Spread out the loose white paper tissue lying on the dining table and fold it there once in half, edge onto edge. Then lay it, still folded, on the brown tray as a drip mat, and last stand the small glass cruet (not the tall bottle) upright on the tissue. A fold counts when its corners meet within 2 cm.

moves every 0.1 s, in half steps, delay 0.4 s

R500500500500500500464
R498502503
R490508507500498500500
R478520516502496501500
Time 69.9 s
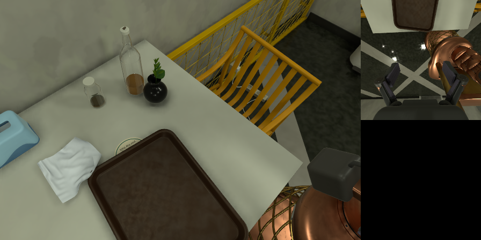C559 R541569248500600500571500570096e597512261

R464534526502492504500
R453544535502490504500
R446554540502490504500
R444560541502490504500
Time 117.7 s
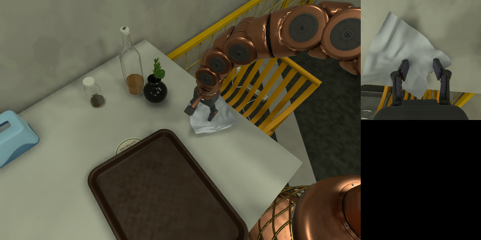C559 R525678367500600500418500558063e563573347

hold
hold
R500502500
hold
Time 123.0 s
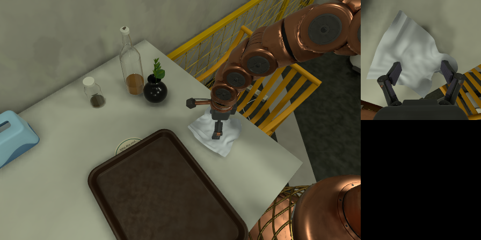C559 R535677354499600500501500600090e567565340

R503460500
R505464504501496498500
R507468507501490498500
R513470512498486499500
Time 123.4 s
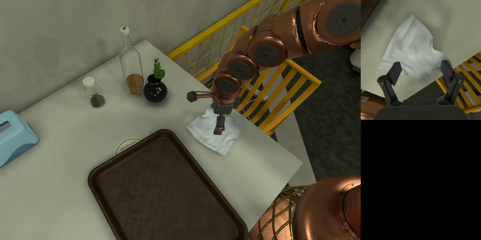C559 R535668354499600500501500600090e571559338

R520470517498484499500
R526472521500484500500
R525476523500486500500
R519484518500490500500
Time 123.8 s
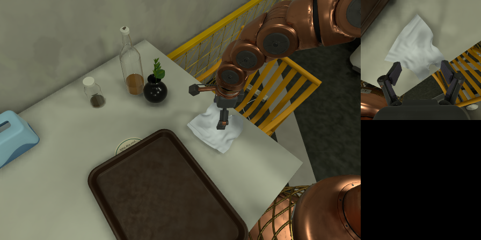C559 R536660354500600501497499600090e574554336

R512492511
R506496505501498498500
hold
hold
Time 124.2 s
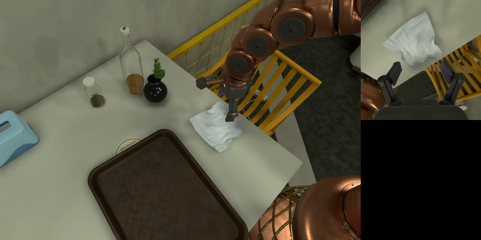C559 R541654358500600500486500599090e581551338

hold
hold
R502502501500496500460
R503504502500490500460
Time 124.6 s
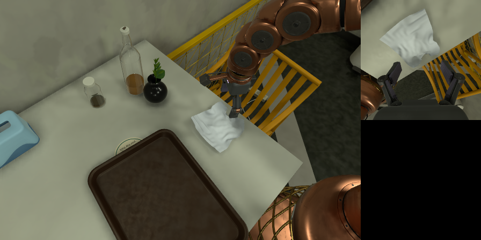C559 R543653360500600500484500599090e583550339

R508508506500482500460
R510512507500474500461
R510518510500468500500
R512524511500464500500
R512526511500462500500
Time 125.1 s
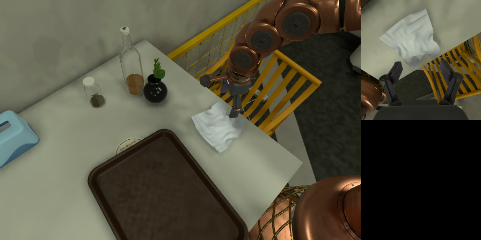C559 R543654360500600500480500598083e583551339

R511526508500462500500
R510528507500464500500
R510530507500464500500
R508532506500470500500
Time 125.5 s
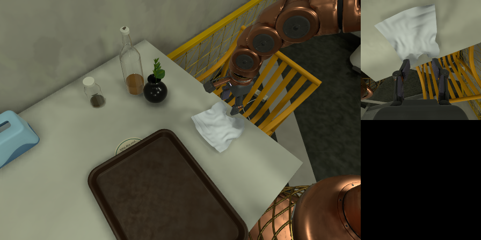C559 R545658362500600500459500591048e585554342

R508534506500480500500
R508538503500490500500
R507540500
R506542499
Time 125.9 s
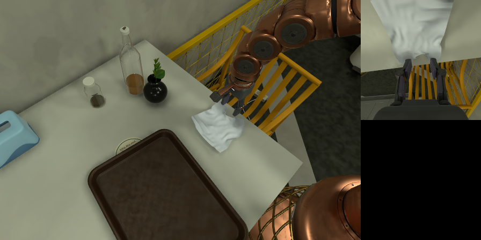C559 R547664364500600500436500577044e586558346

R504538501
R503528502
R502518501
hold
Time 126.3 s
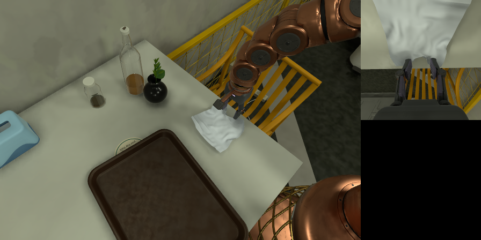C559 R549671364501600500429501570044e585563349

R500504500
hold
hold
hold
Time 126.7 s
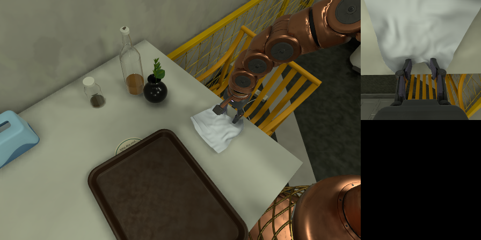C559 R549678364500600500429500570045e583567351

R499506502500500500540
R500508500500500500540
R500512500500500500540
R500514500500500500537
R500514500
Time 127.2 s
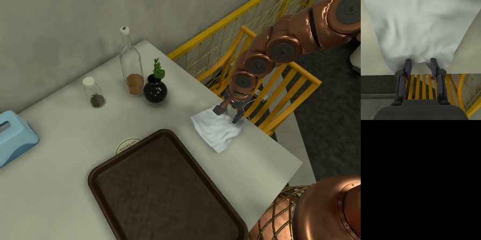C559 R550678364500600500429500570044e583567351

R500512500
R500508500
R500504500
hold
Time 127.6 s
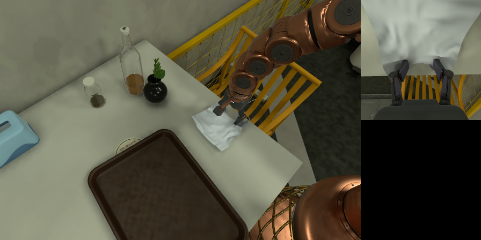C559 R550679364500600500429500570067e583568351

R500504500
hold
hold
R500502500500500500497
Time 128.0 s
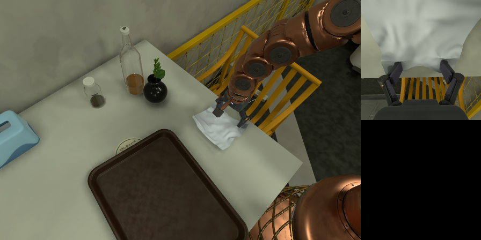C559 R550681364500600500429500570088e582569351

R500502500500500500496
R500504500500500500509
hold
hold
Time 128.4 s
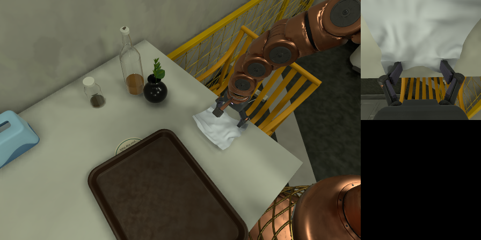C559 R550681364500600500429500570088e582569351

hold
hold
hold
R500504497500502500500
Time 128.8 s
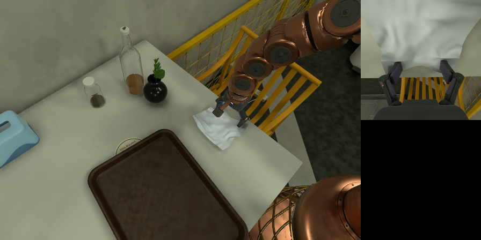C559 R550681364500600500429500570088e582569351

R499504494500506500500
R500504490500512500500
R499504487500516500500
R500504480498522499500
R499504474498526499500
R497504473498532499500
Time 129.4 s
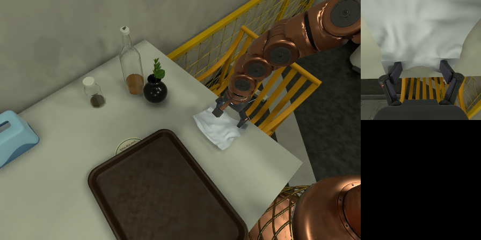C559 R549681364500600500430500571088e582569351

R495504472499534502500
R495504472499536502500
R497504473498536499500
R499504474498536499500
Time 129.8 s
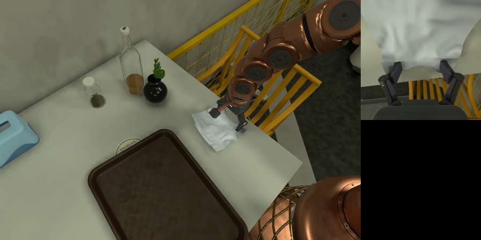C559 R549681361500600501441500581088e580567348

R499504474497536500500
R499504474497536500500
R497504473498536499500
R500504473498536499500
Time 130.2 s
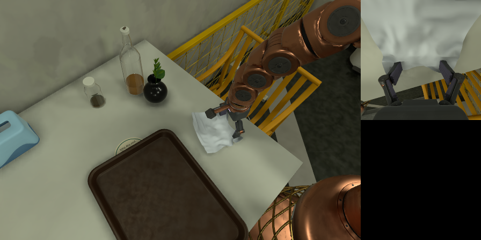C559 R548681355500600501464499593088e576565343

R499504474497536500500
R500504476497536500500
R500504476498536499500
R500504476498536499500
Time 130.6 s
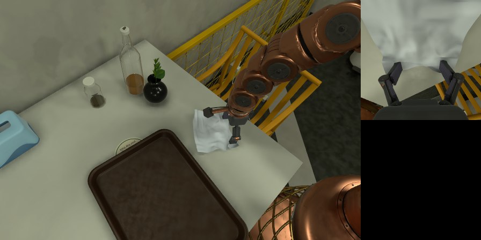C559 R548681350500600501489499599088e573564339

R499504477499534502500
R501502478499536502500
R502502477497536500500
R504504478498536499500
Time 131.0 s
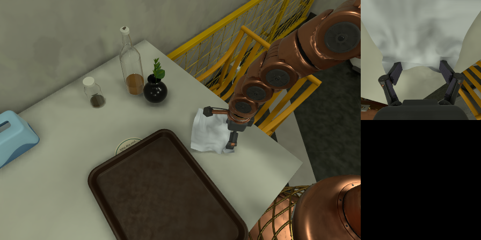C559 R548681345500600501515499599088e571563334

R502504480498536499500
R502504480498534499500
R503504482498530499500
R503504485500524500500
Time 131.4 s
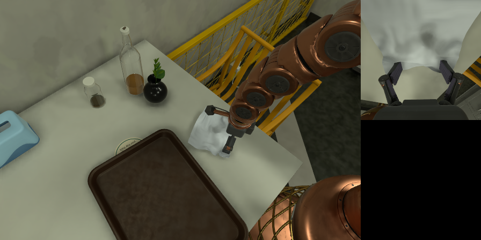C559 R548680341500600501539500592088e569562329

R501504488499520502500
R499504492499514502500
R499504494497508500500
hold
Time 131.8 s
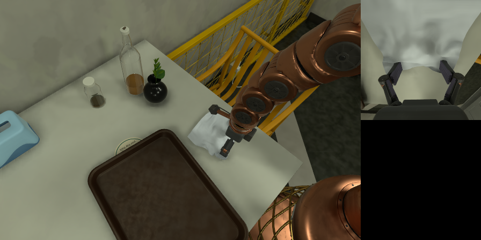C559 R548681337500600500560499580088e567561325

R498504499500502500500
hold
hold
R500504500
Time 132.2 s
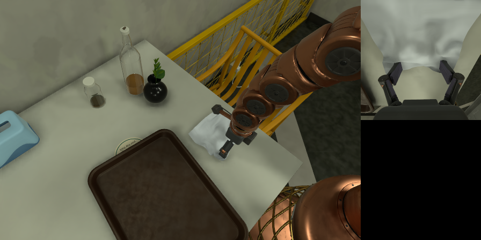C559 R549681335500600500568500573088e566561323

R500502500
R500498500
R500494500
R498488499
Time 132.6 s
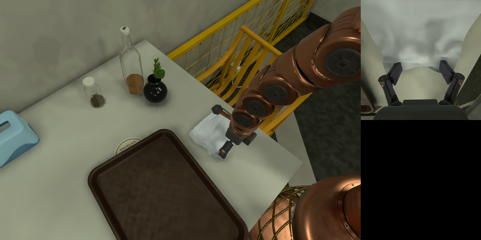C559 R548681335500600501569499573088e566561322

R498484499
R500482500
R500484500
hold
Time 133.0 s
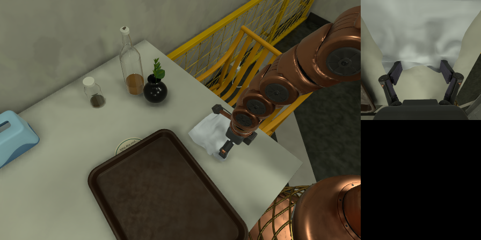C559 R549680335500600500569500572088e566561322

hold
hold
hold
hold
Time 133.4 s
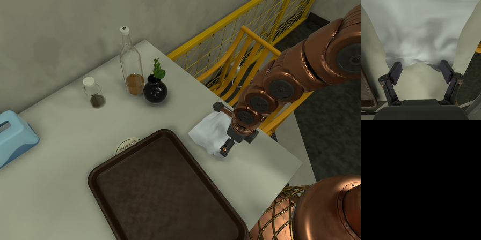C559 R549677335500600500569500572087e568558321

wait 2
R500490500500500500460
R502480501500500500460e518486503
R502472501499500502460e519480501
R499470502499500502460e517478497
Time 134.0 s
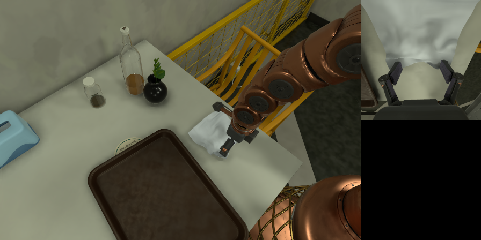C559 R548676335500600500569500572088e568558321

R499464502500500500463e516476492
R500460500
R499456502
R495454504
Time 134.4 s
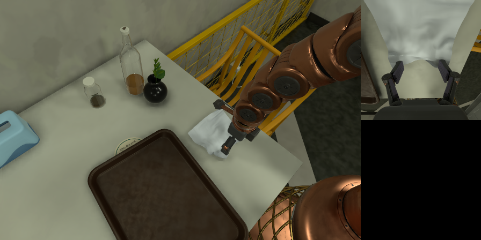C559 R549673335500600500569500573077e571555321

R496456502
R496458502
R496464505
R498472503
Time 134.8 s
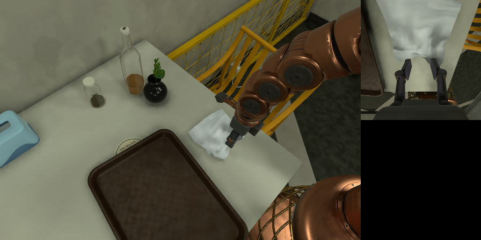C559 R548664335499600501569500573041e575549319

R498484503
hold
hold
hold
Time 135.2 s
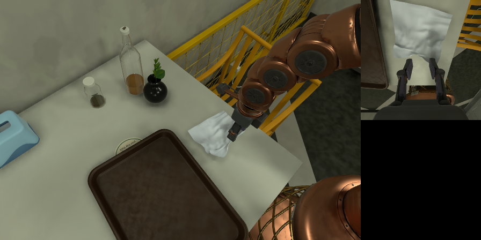C559 R547655336499600500569500573040e578544316

hold
hold
hold
hold
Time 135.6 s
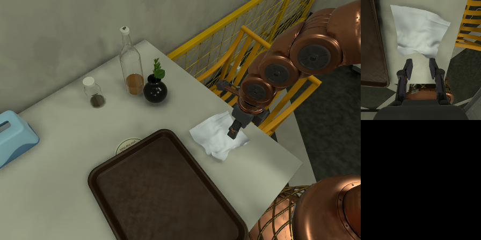C559 R547653336500600500569500573040e579543316

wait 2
R498500499500498500500
R498500499500494500500
R497502498500488500500
R494502495500484500500
R489502495500478500500
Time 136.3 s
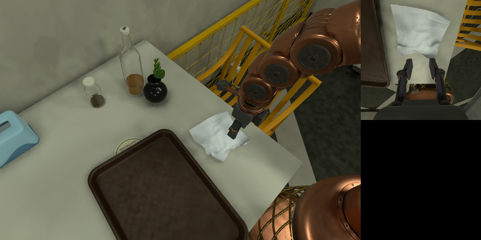C559 R547653336500600500569500573040e579543316

R487502493500472500500
R487504491500468500500
R487506491500466500500
R486508492500464500500
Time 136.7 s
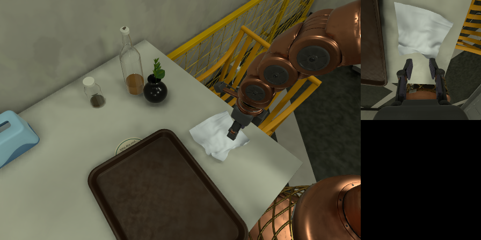C559 R546654336500600500564500577040e579543316

R486510492500464500500
R489512492500466500500
R490514493500464500500
R489514495500464500500
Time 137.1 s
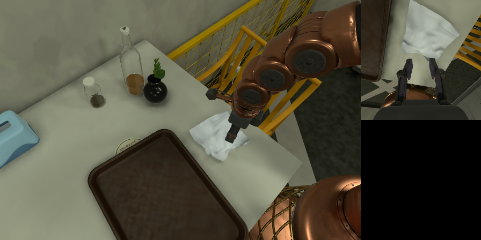C559 R543654334500600500544500590040e577544317

R489514495500464500500
R489516495500466500500
R491516496500466500500
R494516495500464500500
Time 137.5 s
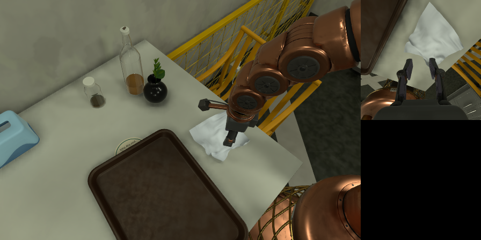C559 R541657332500600500519500598040e575546319

R494516495499464502500
R494518498499464502500
R496518499500464500500
R498520499500464500500
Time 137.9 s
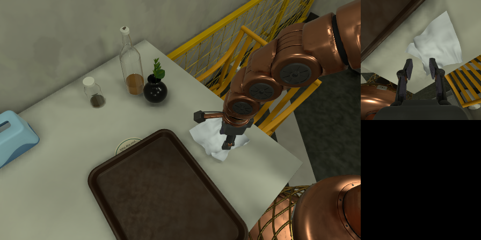C559 R539660331500600500493500600040e573549320

R498522499500468500500
R498528499500478500500
R500532500500488500500
R500536500
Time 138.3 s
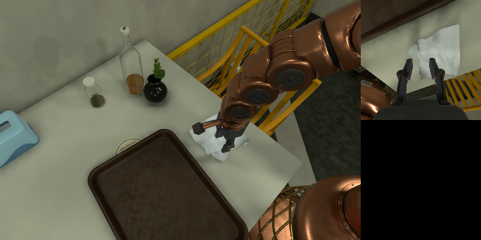C559 R537664331500600500467500594040e572552323

R500536500
R500532500
R501526498
R500518500
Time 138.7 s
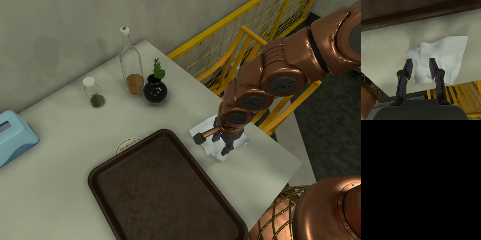C559 R537670330500600500451500587040e570556325

R500512503
hold
hold
hold
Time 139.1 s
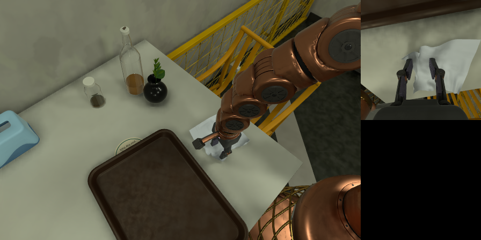C559 R537677330500600500451500587040e566561326

hold
hold
hold
R500506500500500500540
R500510500500500500540
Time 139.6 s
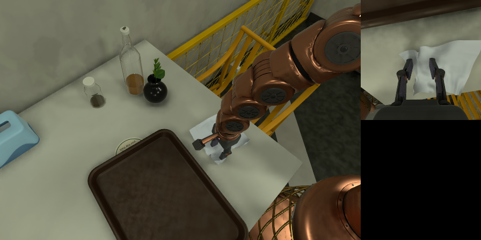C559 R537678331500600500451500587040e566562326

R500512500500500500540
R497514500500500500536
R499514502
R502512501
R502508501
R500506500
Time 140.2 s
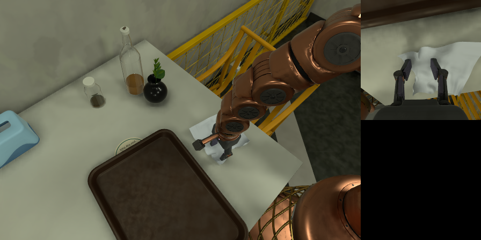C559 R537678330500600500451500587053e565562326

hold
hold
hold
hold
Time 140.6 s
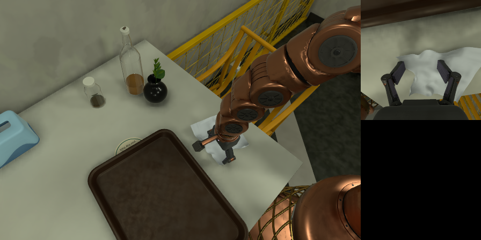C559 R537680330500600500451500587080e564563327

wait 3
R500500500
R502496501
R502490501
R500484500
R498480499
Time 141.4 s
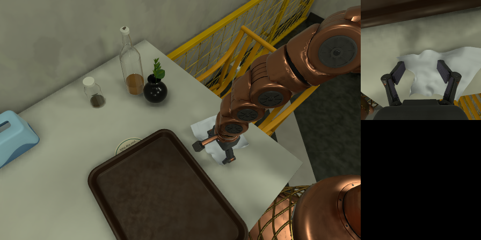C559 R537680330500600500451500587081e564563326

R500480500
R500488500
hold
hold
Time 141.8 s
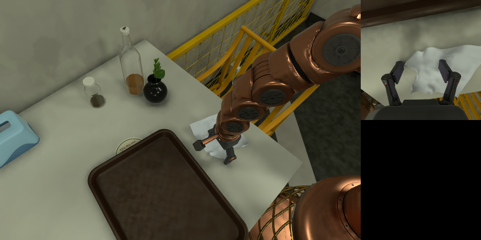C559 R537678330500600500451500587082e565562326

hold
hold
hold
hold
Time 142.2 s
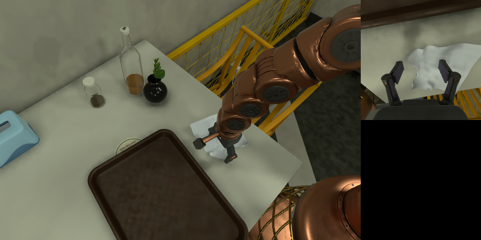C559 R537676330500600500451500587082e567560326

R500488500500500500460
R500476500500500500460
R500468500500500500460
R502468501500502500460
R508472506500508500465
R519478511500514500500
R533484519498516499500
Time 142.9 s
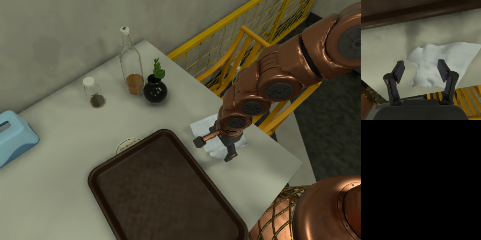C559 R537672330500600500451500587074e568559325

R542488523498516499500
R539490521500512500500
R531492515501510498500
R517496510
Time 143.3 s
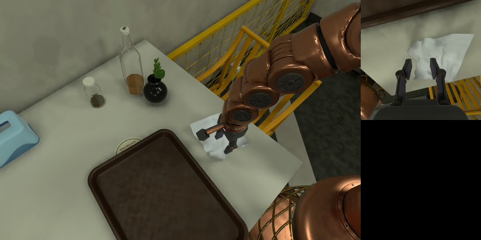C559 R540667332499600500457500590039e573554325

hold
hold
hold
R499500502500502500475
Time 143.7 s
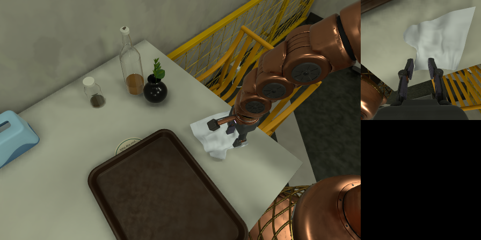C559 R547665336500600500465500594035e580552327

R498500503500506500500
R496500505500510500500
R494498505500516500500
R494496508500522500500
R493494510500526500500
